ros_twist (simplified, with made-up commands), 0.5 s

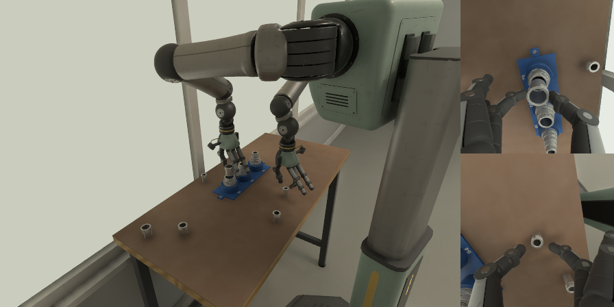R 298 -5 66, -2 0 -100, -100 0 2, 38, tips 0 -29 145, 23 103 129, 0 27 146, -23 103 129. L 484 133 122, -2 0 -100, 100 1 -2, 32, tips 0 27 145, 23 -79 145, 0 -23 146, -23 -87 141. Base. Camera -272 716 645, 71 -55 -44, -63 -77 -5

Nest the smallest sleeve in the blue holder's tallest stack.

right_twist: {linear: {x: 0.000, y: 0.001, z: -0.014}, angular: {x: 0.00, y: 0.00, z: 0.00}}
right_gripper: {position: 0.036}
right_thumb: {thumb_x: 0.000, thumb_y: 0.003, thumb_z: 0.000}
right_index: {index_x: 0.000, index_y: 0.000, index_z: 0.000}
right_middle: {middle_x: 0.000, middle_y: -0.002, middle_z: -0.001}
right_ring: {ring_x: 0.000, ring_y: 0.000, ring_z: 0.000}
left_twist: {linear: {x: 0.003, y: 0.001, z: -0.018}, angular: {x: 0.00, y: 0.00, z: 0.00}}
left_gripper: {position: 0.017}
left_thumb: {thumb_x: 0.000, thumb_y: 0.000, thumb_z: 0.000}
left_index: {index_x: 0.000, index_y: 0.000, index_z: 0.000}
left_middle: {middle_x: 0.000, middle_y: 0.000, middle_z: 0.000}
left_ring: {ring_x: 0.000, ring_y: 0.000, ring_z: 0.000}
cmd_vel: {linear: {x: 0.000, y: 0.000}, angular: {z: 0.000}}
